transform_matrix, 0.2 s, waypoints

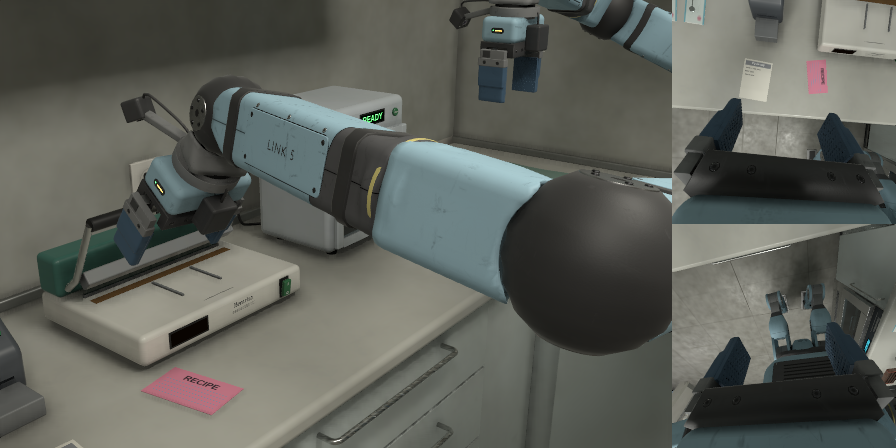R 430 42 1306, 0 0 -100, 0 -100 0, 94. L 540 598 1216, 58 1 -81, -7 -100 -6, 94. Camera -88 1099 1512, 59 -73 -34, -78 -62 0
right matrix: 1.000 0.000 0.000 0.430 0.000 -1.000 0.001 0.042 0.000 -0.001 -1.000 1.306; gripper: 0.094
left matrix: 0.811 -0.066 0.582 0.540 -0.089 -0.996 0.011 0.598 0.579 -0.061 -0.813 1.216; gripper: 0.094

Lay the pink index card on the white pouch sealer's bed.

right matrix: 1.000 -0.001 0.000 0.431 -0.001 -1.000 0.000 0.042 0.000 0.000 -1.000 1.306
left matrix: 0.801 -0.047 0.597 0.546 -0.054 -0.999 -0.006 0.594 0.597 -0.027 -0.802 1.166
